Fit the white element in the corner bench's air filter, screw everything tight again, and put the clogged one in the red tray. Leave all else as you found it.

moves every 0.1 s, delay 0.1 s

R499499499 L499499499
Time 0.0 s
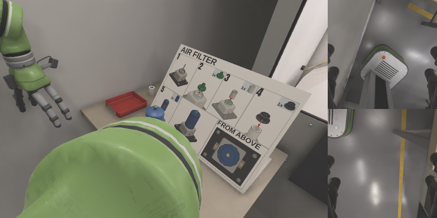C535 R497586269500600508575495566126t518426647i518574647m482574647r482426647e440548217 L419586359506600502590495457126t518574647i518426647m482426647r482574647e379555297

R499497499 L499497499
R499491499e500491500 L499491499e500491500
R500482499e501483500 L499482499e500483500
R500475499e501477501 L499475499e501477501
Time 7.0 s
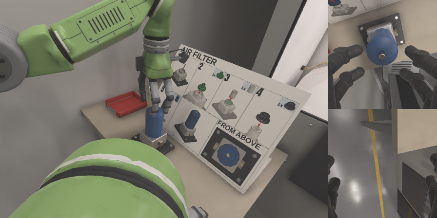C535 R512584272527594521573466559126t518426647i518574647m482574647r482426647e436544212 L499573359501600500539500408056t518538647i518466646m482466646r482534646e433530323

L498519499500507499500i500498500m500498500r500502500
L498513499500505499500
hold
L500501499
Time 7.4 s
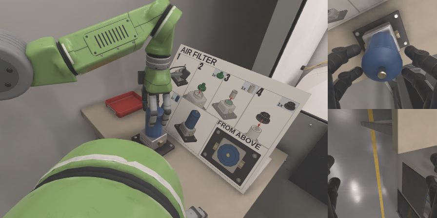C535 R512583272527594522573466559126t518426647i518574647m482574647r482426647e436544212 L499581359500600499529499404059t518538647i518463647m482463647r482538647e433534323

L500500499
Le497489498
Re501501500 Le498488499
hold
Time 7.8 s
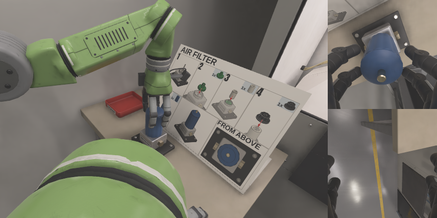C535 R512584272527594522573466559126t518426647i518574647m482574647r482426647e436544212 L500582359500600500528500404059t518538647i518462647m482462647r482538647e433533323

hold
L499500500500499500500t500497500i500503500m500503500r500497500
L500499500500498500500t500492500i500509500m500509500r500491500
L500499500500497500500t500488500i500512500m500512500r500488500
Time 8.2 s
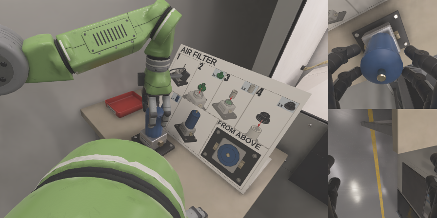C535 R512583272527594522573466559126t518426647i518574647m482574647r482426647e437545212 L499582359500600500528500404059t518537647i518463647m482463647r482537647e432531323

L499499500500497500500t500488500i500512500m500512500r500488500
L499499500500497500500t500493499i500510498m500510498r500490498
L499499500500497500500t500486495i500521493m500520493r500480493
L499499500501496499500t500478491i500532487m500531487r500468487
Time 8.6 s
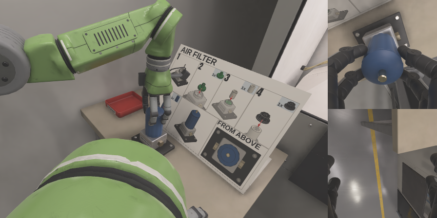C535 R512583272527594522573466559126t518426647i518574647m482574647r482426647e437545212 L500582359500600500532500405040t518528647i518472647m482473647r482528647e433531323

L499499500501493499500t500478491i500532486r500468486
L499498500500484500500t500478491i500532486m500531487r500468486
L499498500500473500500i500533486
L499498500500458500500
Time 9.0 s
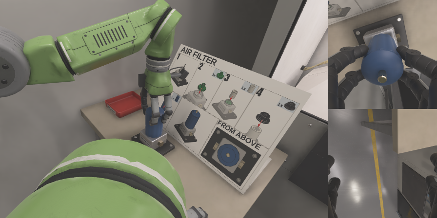C535 R512583272527594522573466559126t518426647i518574647m482574647r482426647e437545212 L500582359500600500544500410036t519526646i518474646m482475646r482526646e432532323

L499498500500447500500
L499498500500442500500
L499498500501442500500t499481493i500530488m500528489r500471489
L499498500501442500500t499478492i500533486m500531487r500468487
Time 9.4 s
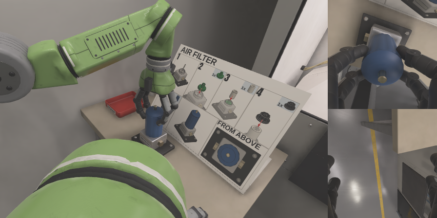C535 R512583272527594522573466559126t518426647i518574647m482574647r482426647e436545212 L500582359500600500591500459036t519525646i518474646m482475646r482526646e433535323

L499498500500442500500
L499498500500442500500
L499498500500442500500
L499498500501442500500
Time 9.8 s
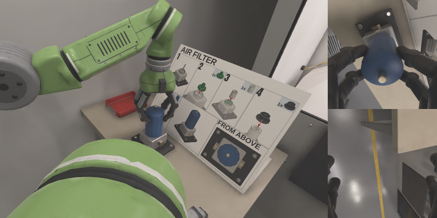C535 R512583272527594522573466559126t518426647i518574647m482574647r482426647e436545212 L500582359500600500591500541036t519525646i518474646m482475646r482526646e434539324

L499498500501442500500
L498498500500442500500e503504502
L498498500500442500500e502500502
L499498500500442500500
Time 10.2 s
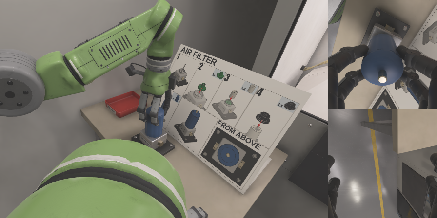C535 R512584272527594522573466559126t518426647i518574647m482574647r482426647e436545212 L500582359500600500529500596036t519525646i518474646m482475646r482526646e435543324

L499498500500443500500
L498498500500443500500
L499498500500442500500
L499498500500442500500
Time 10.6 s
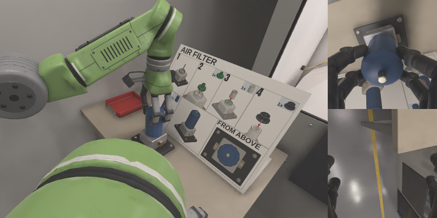C535 R512583272527594522573466559126t518426647i518574647m482574647r482426647e436545212 L500582359500600500448500586036t519525646i518474646m482475646r482526646e436545325

L499498499500443500500
L499497500500442500500
L499497500500442500500
L499497499500442500500
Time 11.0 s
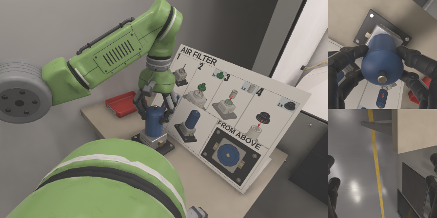C535 R512584272527594522573466559126t518426647i518574647m482574647r482426647e436545212 L500582359500600500402500518036t519525646i518474646m482475646r482526646e436547325

L499496499500443500500
L499496500500443500500
L499495500500444500500
L499495500500451500500
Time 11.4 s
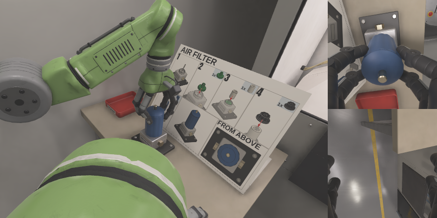C535 R512584272527594521573466559126t518426647i518574647m482574647r482426647e436545212 L500582359500600500421500438036t519526646i518474646m482475646r482526646e436547325

L499495500501463500500
L499495499501479499500
L499495500500492499500
hold
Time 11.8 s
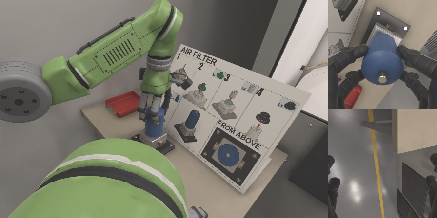C535 R512584272527594522573466559126t518426647i518574647m482574647r482426647e436545212 L500582359500600500465500406036t519526646i518474646m482475646r482526646e436547325

hold
L499496499501502500500t500483494i500525490m500524491r500475491
Lt500494499i500509498m500508498r500491498
Re501501501 L499497499500503500500t500501500i500499500m500499500r500501500e500494500
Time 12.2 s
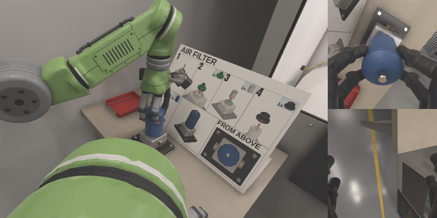C535 R512583272527594522573466559126t518426647i518574647m482574647r482426647e436545212 L500582359500600500466500406036t519526646i518474646m482475646r482526646e436547325

L499498499500504500500t500501500i500499500m500499500r500501500
L499499499500505500500t500501500i500499500m500498500r500501500
L499500499500509500500t500502500i500498500m500498500r500501500
L499500499500521500500t499505500i500495500m500494500r500505500
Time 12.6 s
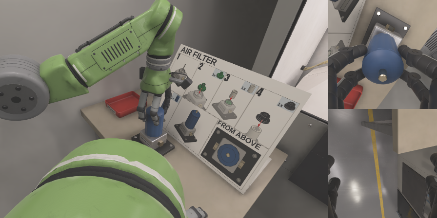C535 R512584272527594521573466559126t518426647i518574647m482574647r482426647e436545212 L500581359500600500461500408041t519528647i518471647m482473646r482529647e436545325

L499501499500535500500t499508500i500493500m500492500r500506500
L499501499499548500500i500495500m500493500
L499500500500556500500t500502500m500497500
L498499500500558500500r500501500
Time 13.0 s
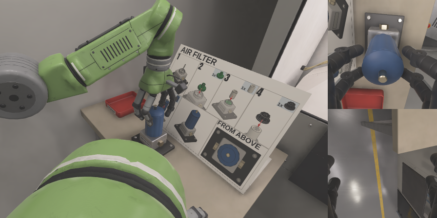C535 R512584272527594522573466559126t518426647i518574647m482574647r482426647e437545212 L500581359500600500423500436054t518535647i518466647m482466646r482534647e435544325

L499499499500559500500
L499499499500560500500
L499499499500560500500
L499499499500559500500
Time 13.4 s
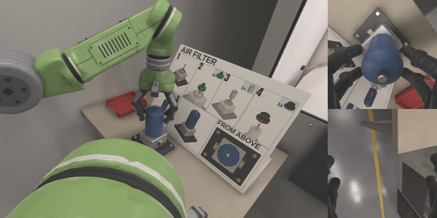C535 R512584272527594522573466559126t518426647i518574647m482574647r482426647e437545212 L500581359500600500402500517054t518535647i518465647m482465646r482535647e435541324

L499499499500560500500
L499499499500560500500
L499499500500560500500
L499499500500560500500
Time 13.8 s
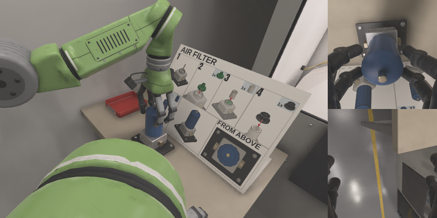C535 R512584272527594522573466559126t518426647i518574647m482574647r482426647e437545212 L500581359500600500450500587054t518535647i518465647m482465646r482535647e434537324

L499500499500559500500
L499499499501559500500
L499499499500560500500
L499499499500560500500
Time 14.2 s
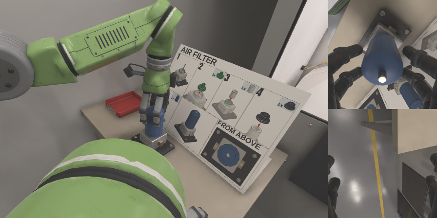C535 R512584272527594522573466559126t518426647i518574647m482574647r482426647e437545212 L500581359500600500534500594054t518535647i518465647m482465646r482535647e433533323

L499499500500560499500
L499499500500559499500
L499499500500560500500
L499499499500560500500
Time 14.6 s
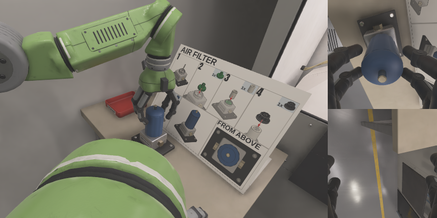C535 R512584272527594522573466559126t518426647i518574647m482574647r482426647e437545212 L500581359500600500594500534054t518535647i518465647m482465646r482535647e432530323

L499499499500560500500
L499499499500559500500
L499499499500559500500
L499499500500560499500
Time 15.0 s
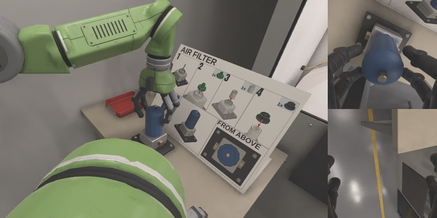C535 R512584272527594522573466559126t518426647i518574647m482574647r482426647e437545212 L500581359500600500586500449054t518535647i518465647m482465646r482535647e432526323

L499499500500558499500e500498500
L499499500500549500500
L499500499500537500500
L499499499500522500500
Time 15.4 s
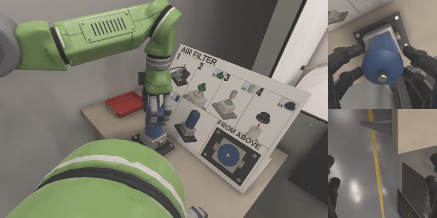C535 R512584272527594522573466559126t518426647i518574647m482574647r482426647e437545212 L500582359500600500523500403054t518535647i518465647m482465646r482535647e432524323

hold
hold
hold
L500499500500498500500t500494500i500506500m500505500r500494500
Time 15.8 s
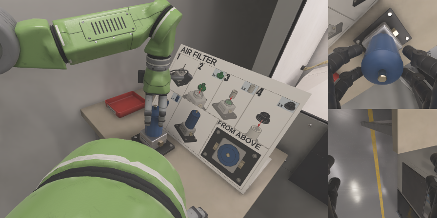C535 R512583272527594522573466559126t518426647i518574647m482574647r482426647e437545212 L500581359500600500503500400054t518535647i518465647m482465646r482535647e432523322

L500499500500497500500t500489500i500511500m500511500r500489500
L499499500500496500500t500498500i500502500m500502500r500498500
L499499500500493500500t500493498i500511497m500511497r500489497
L499499500500484500500t500485495i500522492m500522493r500477492
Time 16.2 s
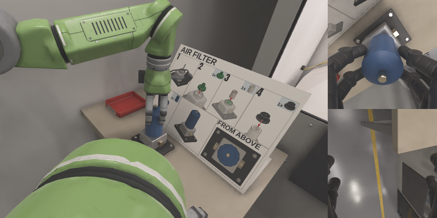C535 R512583272527594522573466559126t518426647i518574647m482574647r482426647e437545212 L500581359500600500507500400041t518528647i518471647m482471647r482529647e432523323

L499499500500473500500t500476491i500534486m500533487r500466486
L499499500501460499500m500531488r500467487
L499498499501449500500t500478492
L500498499500445500500
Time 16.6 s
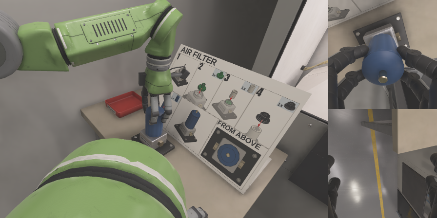C535 R512583272527594522573466559126t518426647i518574647m482574647r482426647e437545212 L500582359500600500543500410036t519526646i518474645m482475645r482527646e432525323

L500498500500444500500
L499498500501443500500
L500498500501443500500
L500498500501444500500
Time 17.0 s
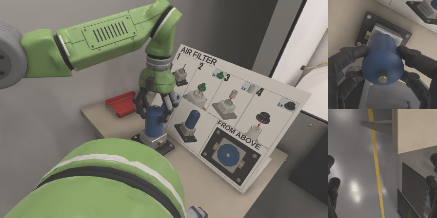C535 R512583272527594522573466559126t518426647i518574647m482574647r482426647e437545212 L500582359500600500595500470036t519526646i518474645m482475645r482527646e432529323

L499498500500444500500
L499498500500444500500
L499498500501443500500
L499498500501444500500
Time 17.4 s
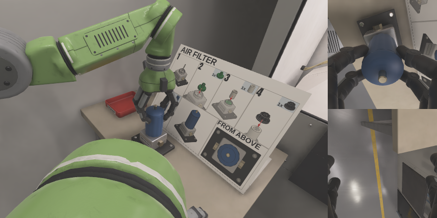C535 R512583272527594522573466559126t518426647i518574647m482574647r482426647e437545212 L500581359500600499587500549036t519525645i518474646m482475645r482526646e433533323

L499498500500444500500
L499498500500444500500
L499498500500443500500
L499498500500443500500
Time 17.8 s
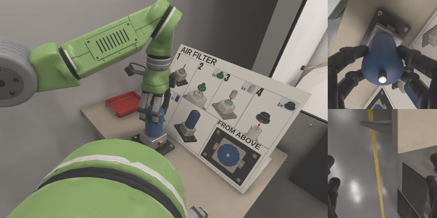C535 R512583272527594522573466559126t518426647i518574647m482574647r482426647e437545212 L500581359500600500523500597036t519525645i518474646m482475645r482526646e434538324

L499498500500444500500
L499498500500444500500
L499498500500444500500e504504502
L499498500500444500500e503500501
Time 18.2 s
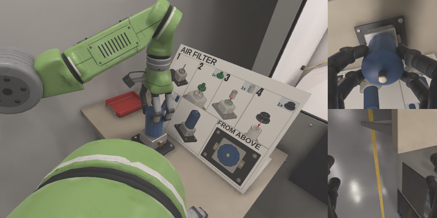C535 R512583272527594522573466559126t518426647i518574647m482574647r482426647e437545212 L500581359500600500444500583036t519525645i518474646m482475645r482526646e435542324

L499498500500444500500e502498501
L499498500500443500500e502498501
L499497500500443500500e502498501
L499497500500443500500e502498501
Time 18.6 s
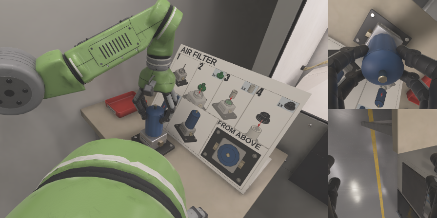C535 R512583272527594522573466559126t518426647i518574647m482574647r482426647e437545212 L500581359500600500401500515036t519525646i518474646m482475645r482526646e435542324

L499497500500443500500e501498501
L499496500500444499500e501498500
L499496499500446499500e501499501
L499496499500452500500e502500501
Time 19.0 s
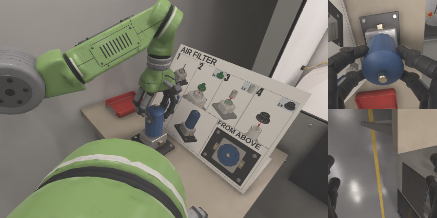C535 R512584272527594522573466559126t518426647i518574647m482574647r482426647e437545212 L500581359500600500422500438036t519526646i518474646m482475645r482527646e435541324

L499495499500463500500
L499495499500479499500
hold
L499496499500499500500
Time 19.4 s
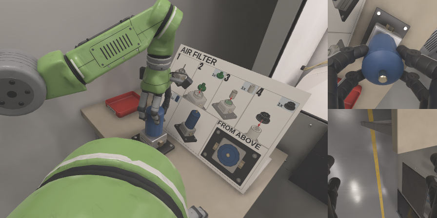C535 R512584273527594521573466559126t518426647i518574647m482574647r482426647e437545212 L500581359500600500465500406036t519526646i518474646m482475645r482527646e435543324

hold
hold
L499496499500501499500t499484495i501525492m501523492r501475491
L499497499500502499500t500495499i500509498m500508498r500491498
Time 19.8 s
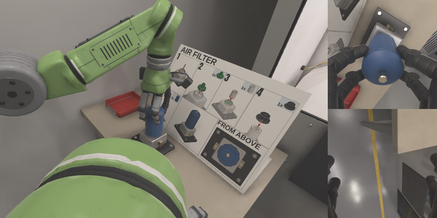C535 R512583272527594521573466559126t518426647i518574647m482574647r482426647e437545212 L500581359500600500466500406036t519526646i518474646m482475645r482527646e435543324

L499497499500503500500t500501500i500499500m500499500r500501500
L499498499500503500500t500501500m500499500r500501500
L499499499500505500500t500501500i500499500m500499500r500501500
L499500499500510500500t500502500i500498500m500498500r500501500
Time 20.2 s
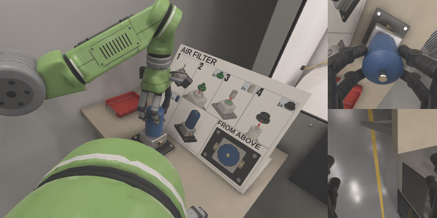C535 R512583272527594522573466559126t518426647i518574647m482574647r482426647e437545212 L500581359500600500462500407040t519528646i518472646m482473646r482529646e435542324

L499501499500522500500t500505500i500495500m500494500r500505500
L499501499500535500500t499507500i500494500m500492500r500506500
L499500499500547500500t499505500m500492500
L499499500500555500500m500496500r500502500
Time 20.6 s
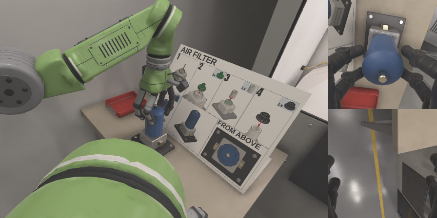C535 R512584272527594522573466559126t518426647i518574647m482574647r482426647e437545212 L500581359500600500430500429051t519534646i518467646m482467646r482534646e435542324

L499499500500559500500m500499500
L499499499500560500500
L498500499500560500500
L499500499500560500500
